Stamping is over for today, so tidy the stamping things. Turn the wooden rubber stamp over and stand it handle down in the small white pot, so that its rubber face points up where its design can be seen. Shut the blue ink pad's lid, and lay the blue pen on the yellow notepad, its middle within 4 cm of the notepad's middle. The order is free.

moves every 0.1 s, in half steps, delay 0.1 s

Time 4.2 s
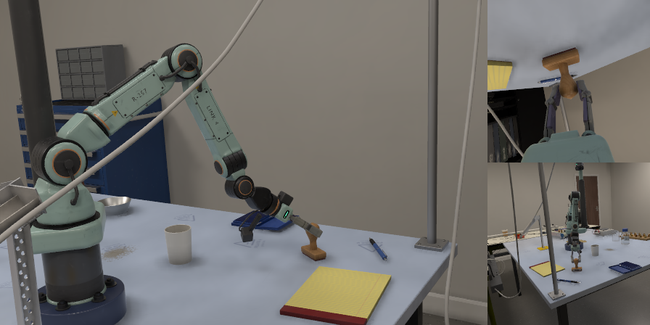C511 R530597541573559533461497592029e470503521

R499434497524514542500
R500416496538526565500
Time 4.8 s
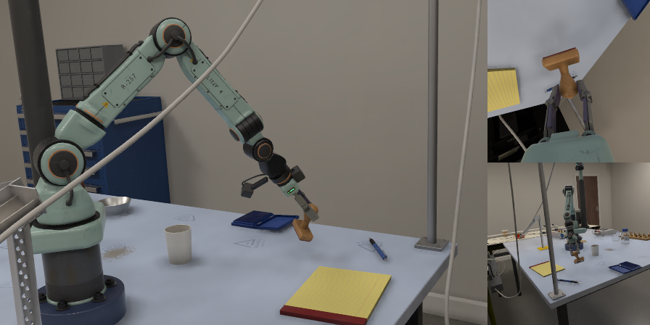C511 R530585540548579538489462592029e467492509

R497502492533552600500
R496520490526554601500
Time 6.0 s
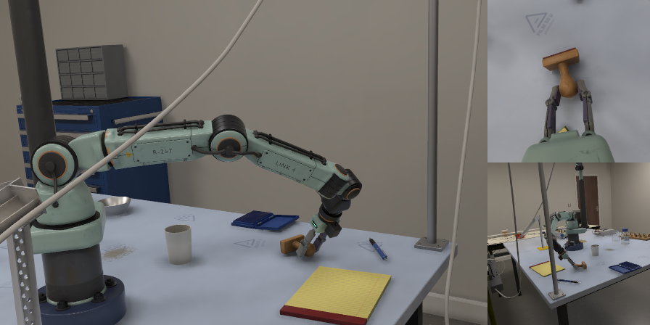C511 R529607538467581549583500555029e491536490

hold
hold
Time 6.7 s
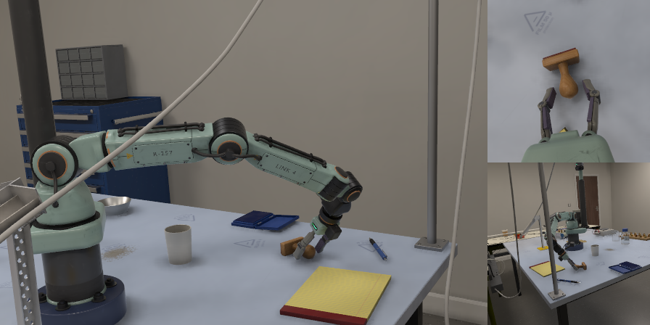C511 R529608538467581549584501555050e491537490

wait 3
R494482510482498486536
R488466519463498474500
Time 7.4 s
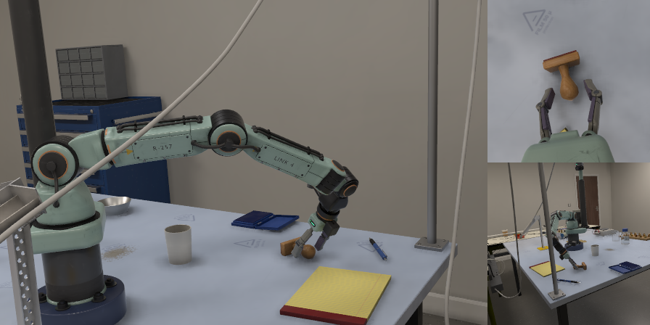C511 R528606539470585544583500556059e490531493

R471464540435500454500
R469472544435500454500
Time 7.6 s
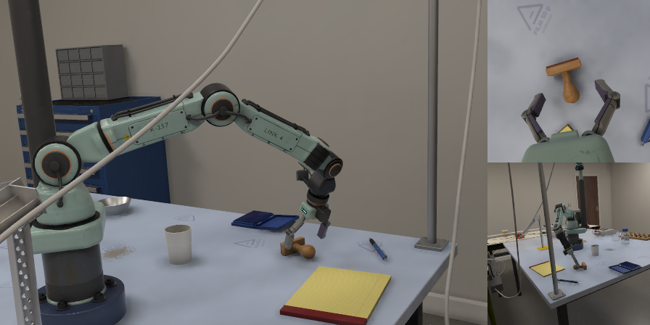C511 R526603542480593529583500556086e486519502

R468478545435498454500
R468486545434498456500e400486645
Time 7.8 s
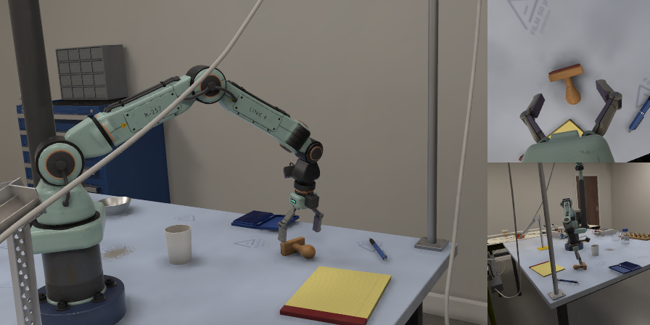C511 R524601545492599513583500556086e479512512

R472494543434498456500
R475500540436498456500
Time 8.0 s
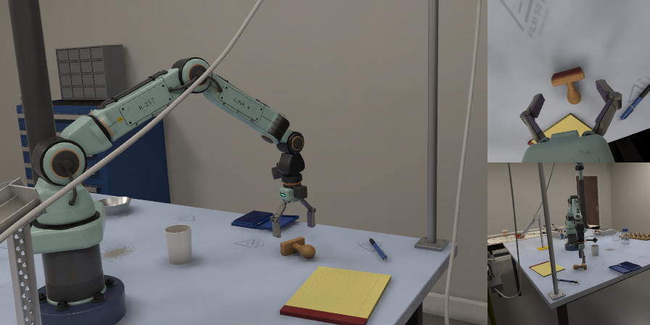C511 R522599548503600496583500556086e472509523

R482506529444498462500
R488510519455498468500
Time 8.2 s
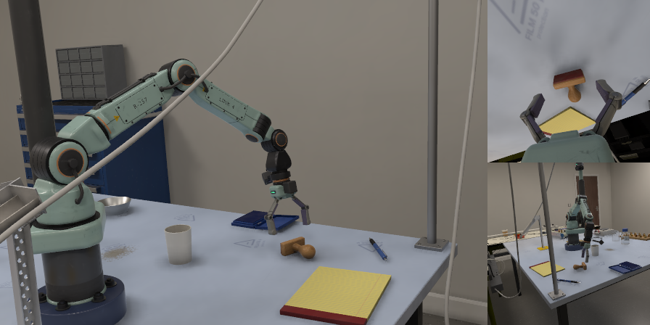C511 R520599551515597479582500557086e465512533

R494510510468500478500
R496510505480500485500
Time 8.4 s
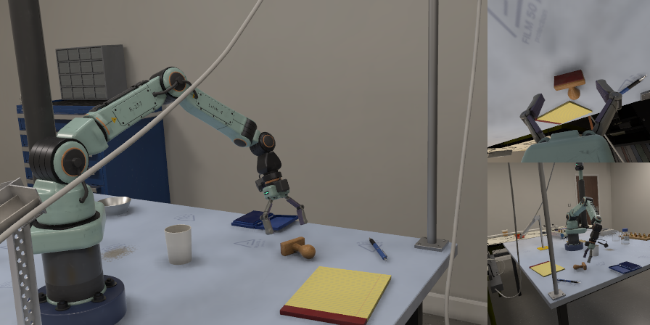C511 R519600553524591466582500557086e459516540

hold
R499504502495500496500
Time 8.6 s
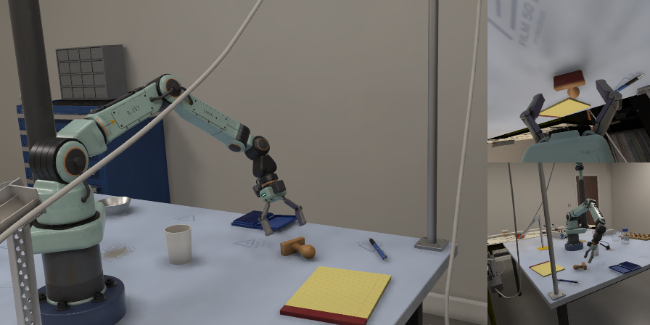C511 R518601553528587460582500557086e457519543

hold
R500500500498500499500
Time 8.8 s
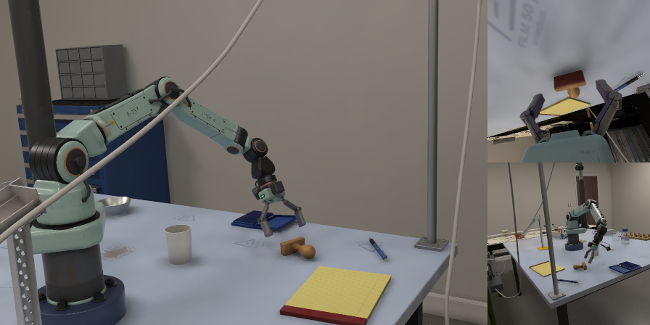C511 R518601553530586458582500557086e456520544

hold
hold
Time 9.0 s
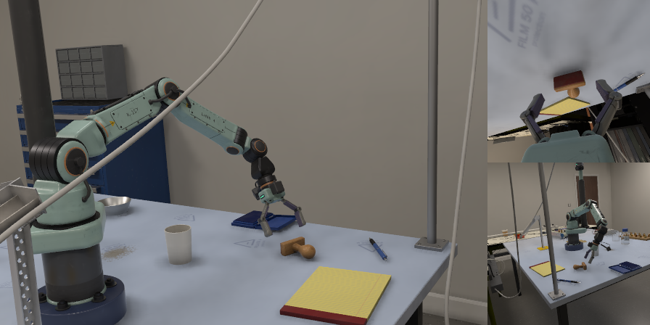C511 R518601554530586458582500557086e456520544

R507518492
R512534486
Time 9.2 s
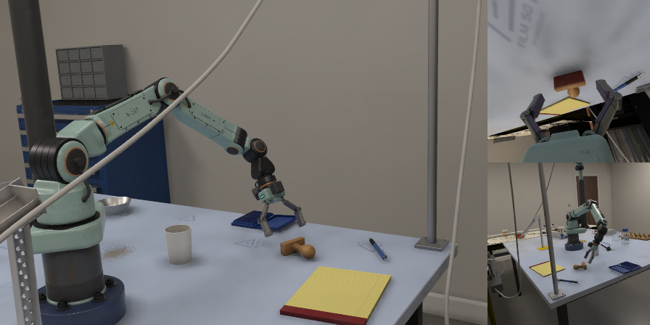C511 R518601553530586458582500557086e456521544

R516542481
R514538482
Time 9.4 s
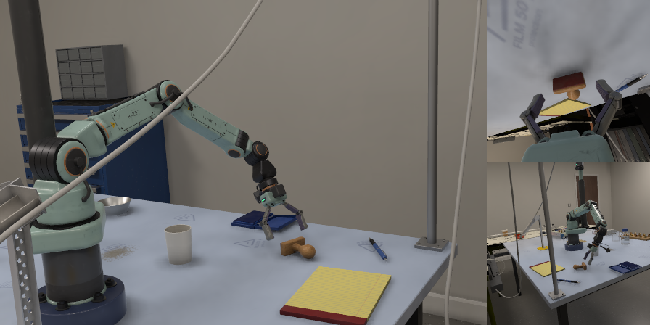C511 R519604552530585458582500557086e457522544

R510526487
hold
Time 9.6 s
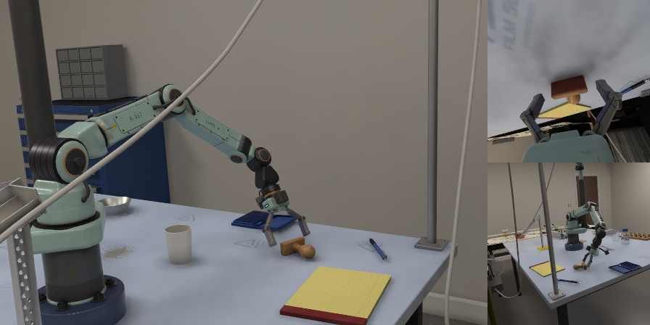C511 R520607551530585457582500557086e458524544

hold
hold
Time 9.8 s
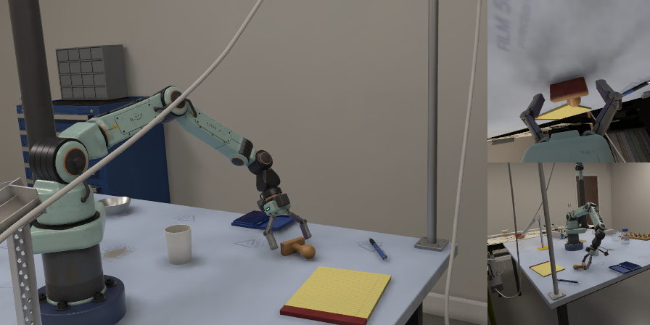C511 R521608550530585458582500557086e459525544

R500500500499500502460
R500500500500502500460
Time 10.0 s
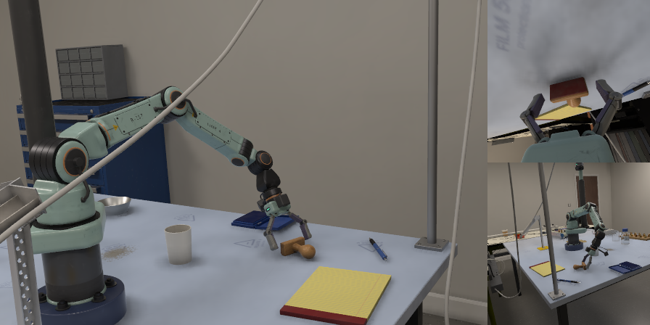C511 R521608550530586458582500557086e459525544

R500500500500502500460
R500500500500500500460
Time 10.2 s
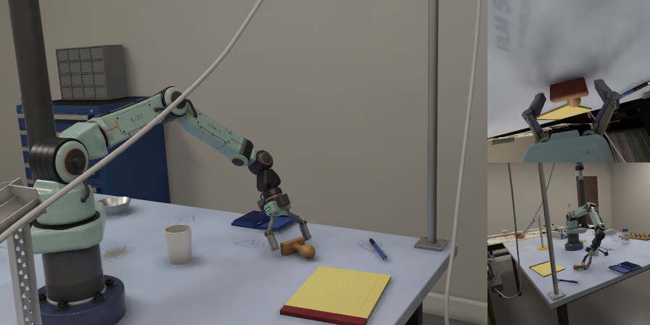C511 R521608550529586457582500557076e459525544

R500500500500500500460
R500502500500500500490
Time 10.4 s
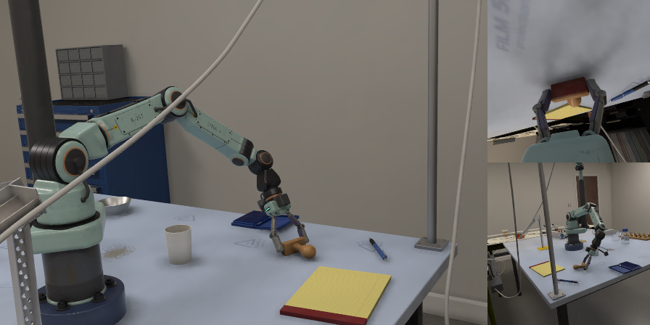C511 R521608550530586457582500557061e459525544

R500502500500500500490
R500502500500500500490
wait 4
R492452503504498510500
R482404508511494522500
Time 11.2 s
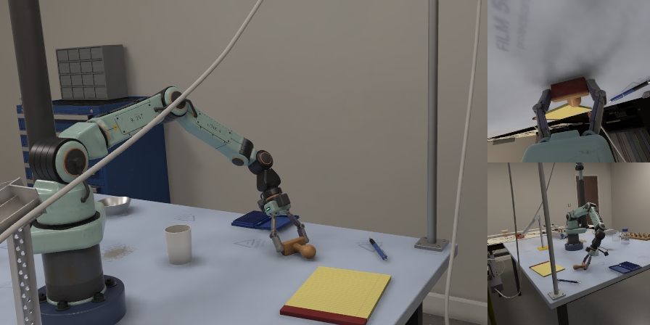C511 R521608550530586457582500557061e459525544

R462364508522490541500
R439356506533486557500
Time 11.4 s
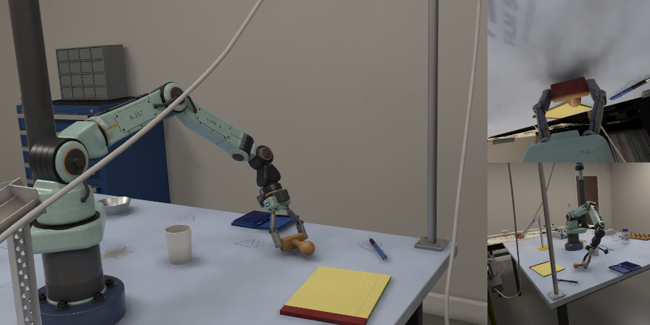C511 R520603551527587459582502558061e459521543

R415362502539482568500
R394370500547480571500
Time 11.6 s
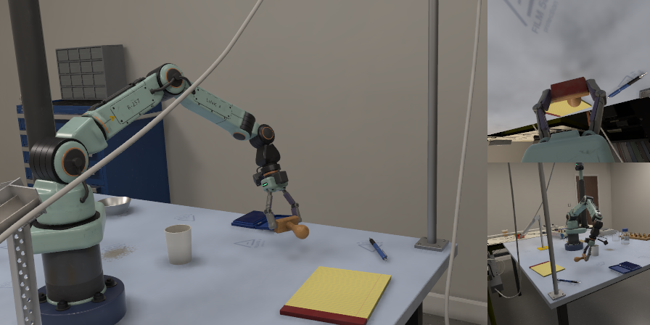C511 R516592551516593466579508560061e459510537

R376384497549478572500
R364398494551478571500
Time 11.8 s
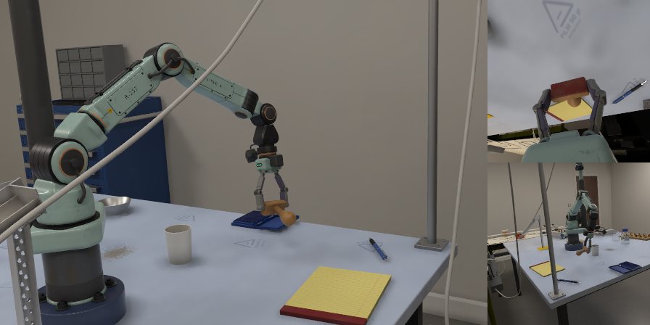C511 R509582551500597477574515565061e460500529

R354416492554478569500
R350432491556480568500e519454374
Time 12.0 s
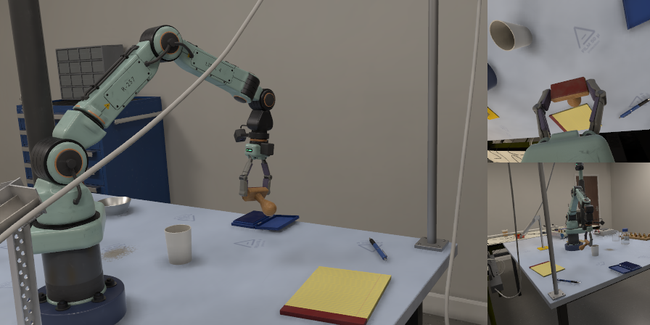C511 R499574551483598490567519572061e461492519

R353450490559480567500
R358468487562482566500
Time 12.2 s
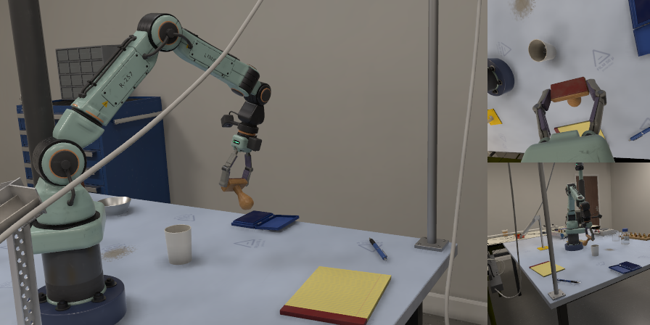C511 R488569550466594502559520578061e462488509

R371490488564484565500
R386508488564486561500
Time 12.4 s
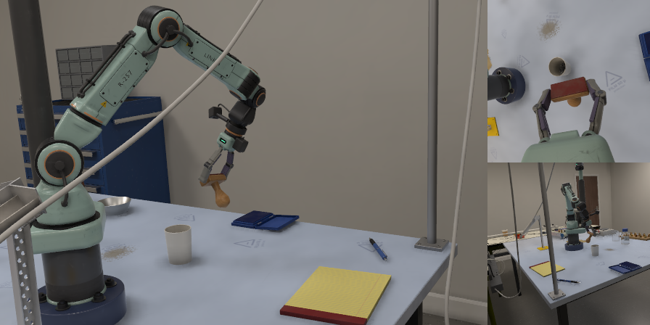C511 R477566549450585514552517584061e464487501

R411522490557490551500
R435532491546494540500
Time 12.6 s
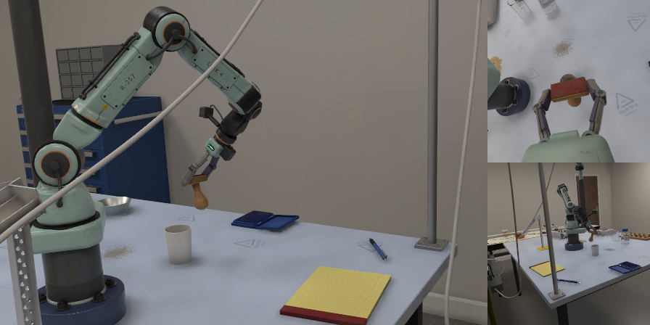C511 R468566548436573524546511588061e468489495

R460532492530496527500
R476528495518498518500
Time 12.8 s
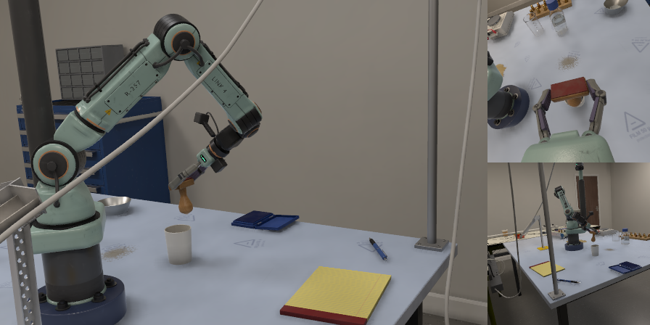C511 R462568548427560532543504590061e473493492

R488518497
hold
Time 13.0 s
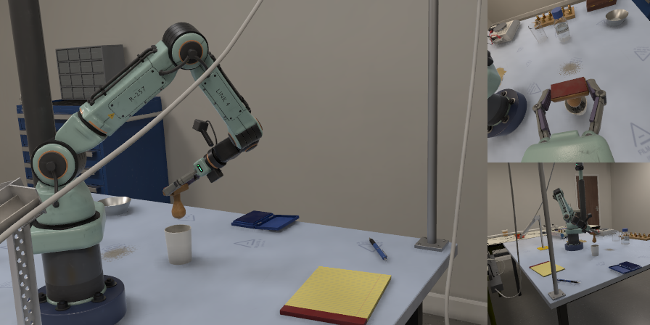C511 R459571547423554535542501591061e476496491

R498504499
hold
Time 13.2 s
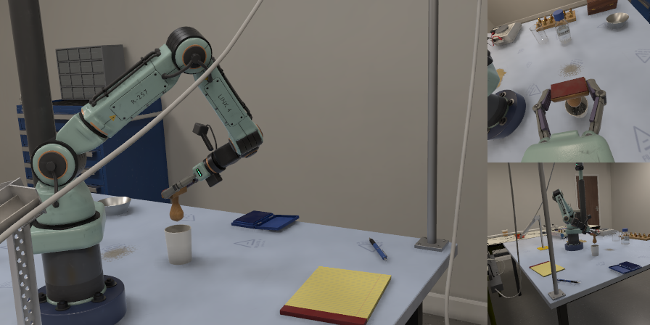C511 R459572547422552536542501591061e477498491

hold
R501522498
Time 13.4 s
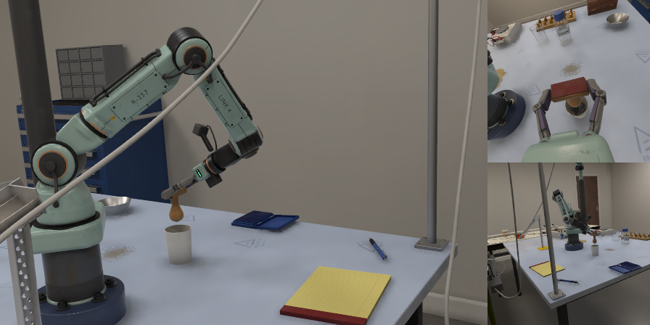C511 R459572547422552536542501591061e477498491

R501546498501500498500
R501566498
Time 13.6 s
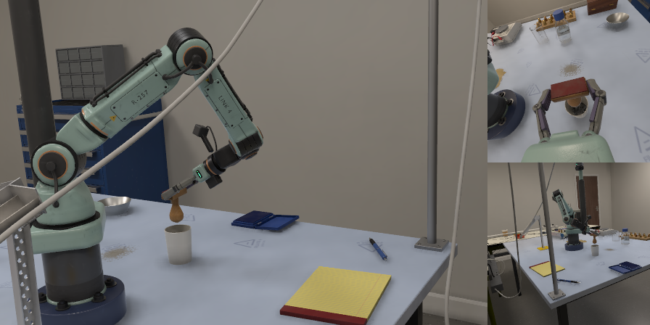C511 R459573547422552536542500591061e477498491

R501576498
R501576498
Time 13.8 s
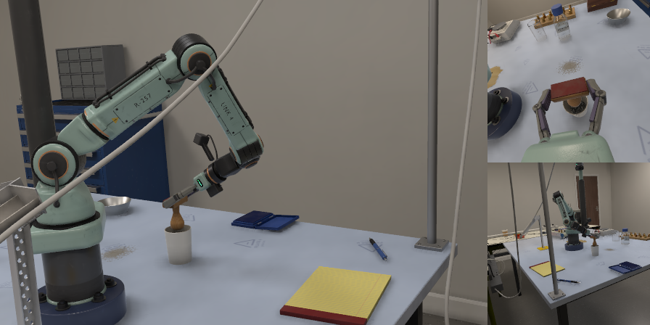C511 R459578547422552536542500591061e478501492

R501572498
R500558500
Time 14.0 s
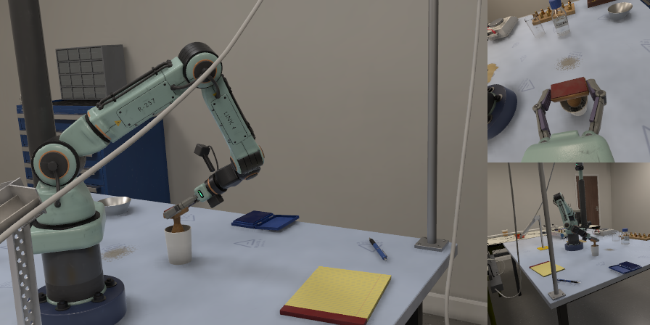C511 R459584547422552536542500591061e481504494

R500542500
R500524500
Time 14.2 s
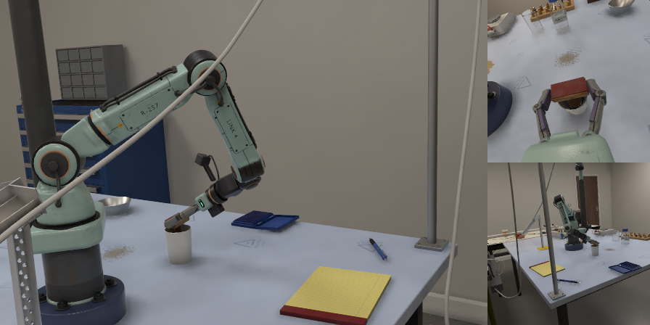C511 R459589546422552536542500591061e482508496

hold
hold
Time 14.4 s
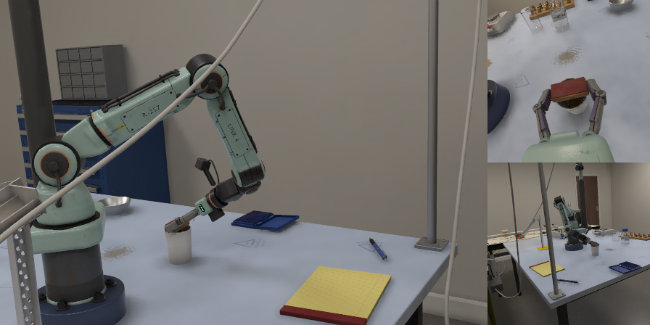C511 R459591547422552536542500591061e483509496

hold
R500500500500500500500
hold
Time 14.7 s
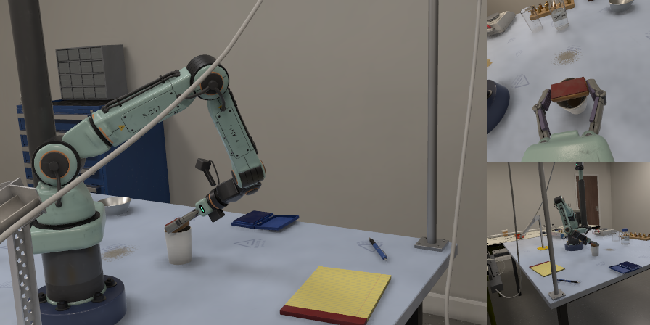C511 R459591547422552536542500591061e483510496

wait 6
R500500500500500500521
hold
hold
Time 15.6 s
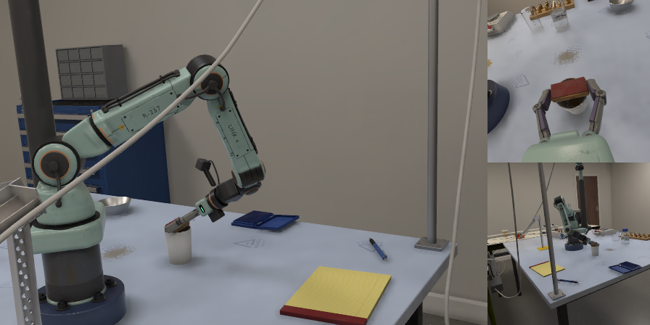C511 R459591546422552536542500591062e483510496

hold
hold
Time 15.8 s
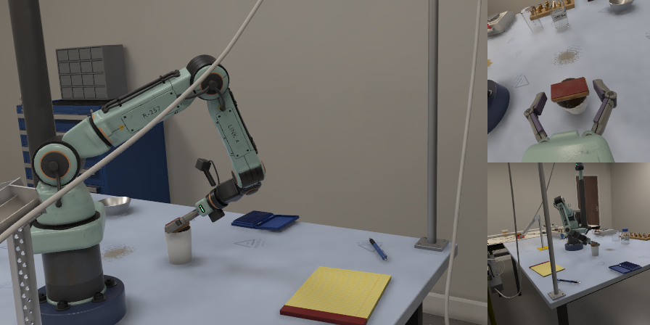C511 R459591546422552536542500591082e483510496

hold
R518460503489514491460
R539424511476530484460
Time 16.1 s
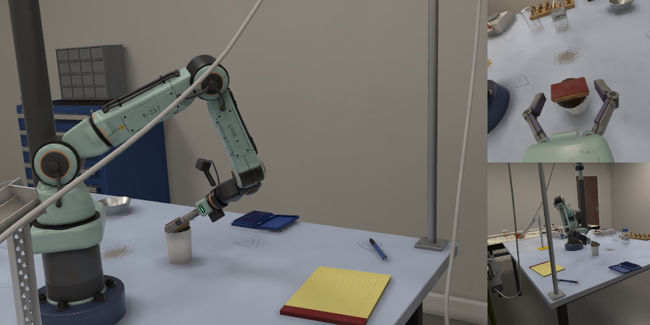C511 R459591546422552536542500591082e483510496

R565404526463550474460
R582412542457566472460
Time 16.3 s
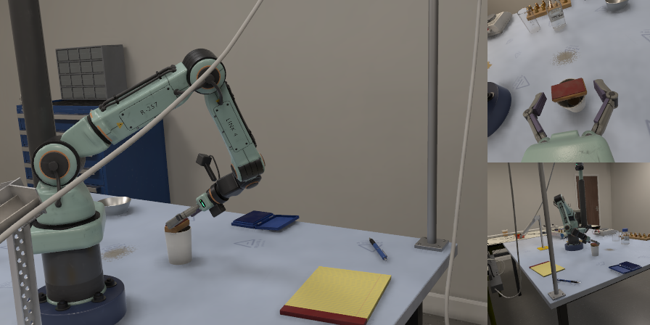C511 R461587547426556538547502588076e481505495

R601432561458578470461
R613452577463584470500
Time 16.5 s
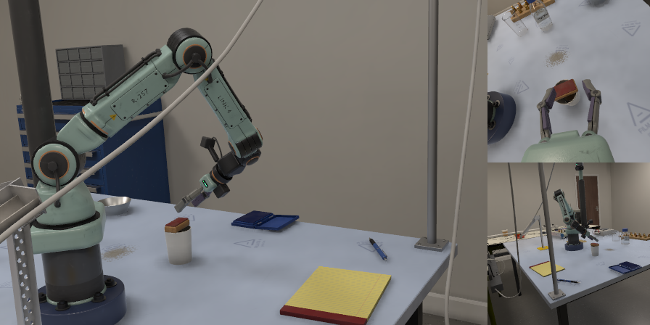C511 R466579550437565541560507580040e475496494

R625474590471588471500
R632492599479590472500
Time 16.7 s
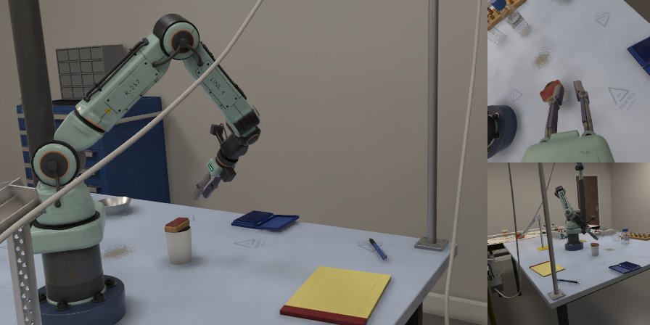C511 R475575555452575546576510564021e470491494

R633510604487592473500
R632522606495592474500
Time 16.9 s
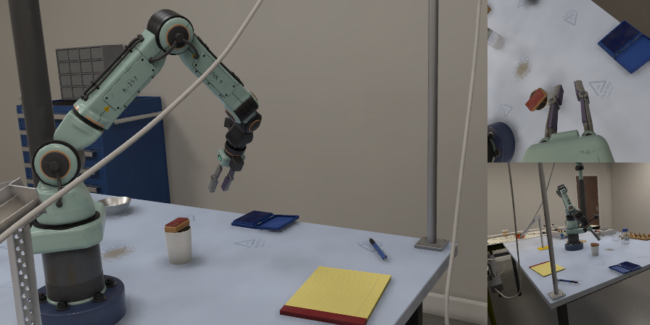C511 R484574562469581549589507544022e469489497

R628536604505592476500
R625548601514594477500
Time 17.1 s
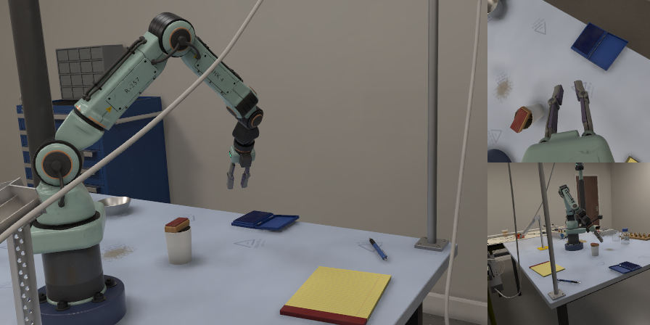C511 R494575570487584552598502521022e469491501

R616560593522594477500
R602568583529590477500
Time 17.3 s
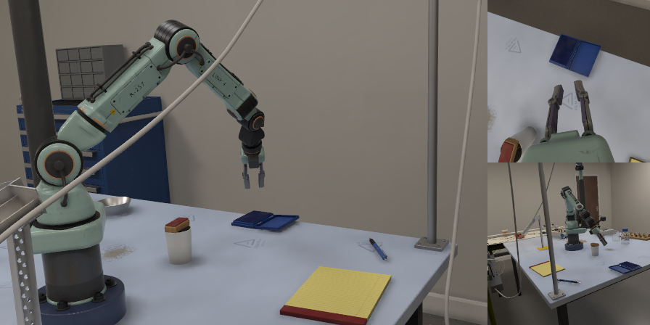C511 R504578578505583555600496497022e471495506

R578570564532578481500
R555564546528562483500
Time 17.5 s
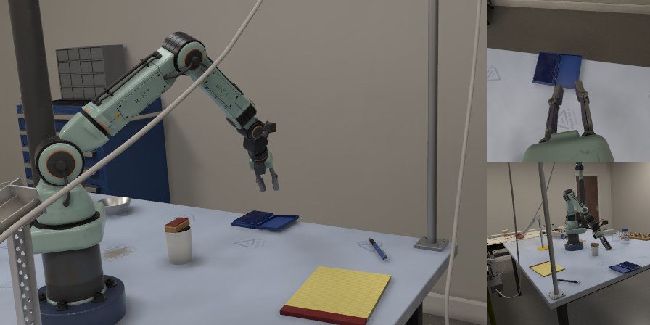C511 R512583585523579557596492473022e473500512

R532552528522542488500
R517536516514526493500
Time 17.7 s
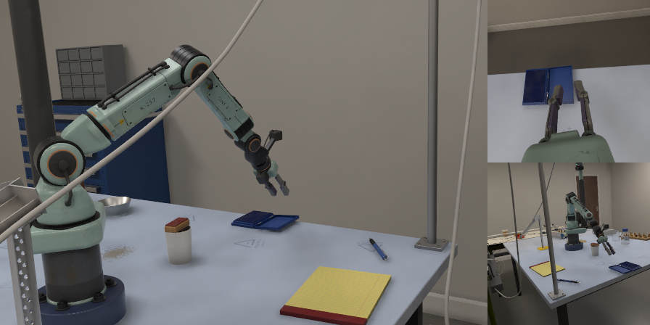C511 R518588590538572558588490454022e474506516

R508522507509514495500
R503512503
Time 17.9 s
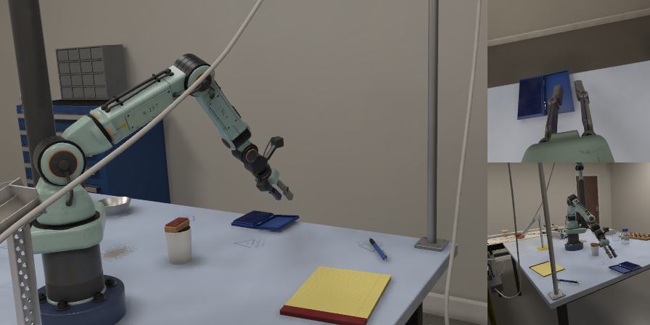C511 R519591591545569558584491446022e475510518

hold
hold
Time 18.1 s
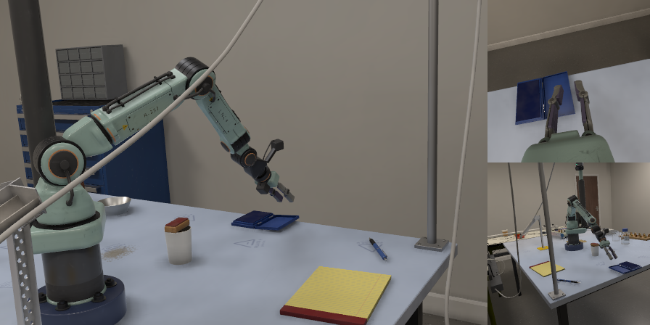C511 R520592592547567557582491444022e476511519

hold
hold
